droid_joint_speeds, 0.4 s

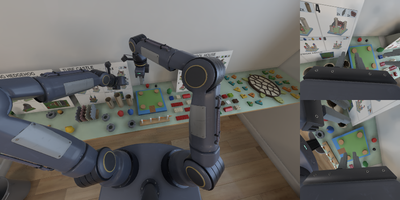R joints -33 48 5 60 -20 85 -44, 510 48 238, 0 0 -100, 100 -10 0, 16. L joints 13 13 21 114 -27 19 21, 519 168 204, 59 -26 -76, -9 -96 26, 30. Torso joints 479. Base. Head 0 54. Camera 46 -1 683, 58 0 -82, 0 -100 0

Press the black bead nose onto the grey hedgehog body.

[0.00, 0.00, 0.00, 0.00, 0.00, 0.00, 0.00, 0.85, -0.01, 0.00, 0.00, 0.00, -0.01, 0.00, 0.01, 0.73, 0.000, -0.006, -0.149, -0.057, 0.00, 0.00]
